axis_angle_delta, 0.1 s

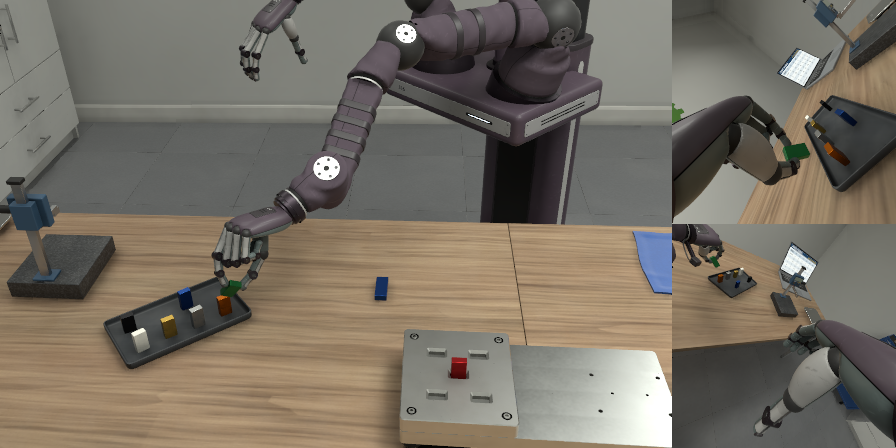R 520 -195 286, 0 0 -100, 100 0 0, 114, tips 15 -24 137, 21 109 141, 4 109 141, -13 110 136, -28 111 118. L 908 198 99, 53 13 -84, -83 26 -49, 9, tips 16 -23 140, 15 -57 141, 7 -37 66, -9 -36 58, -23 -35 53. Camera 1356 1116 849, -50 -68 -54, -78 62 -5

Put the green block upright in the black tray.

right position: 0.0 0.0 0.0; rotation: -0.53 -0.79 -0.31 0.1
left position: 0.2 -2.9 0.4; rotation: 0.72 0.05 -0.69 12.3; gripper: 0.0; thumb: 0.1 -0.7 -0.1; index: 0.1 0.8 -0.3; middle: 0.0 0.0 0.0; ring: 0.0 0.1 0.0; little: 0.0 0.1 -0.1
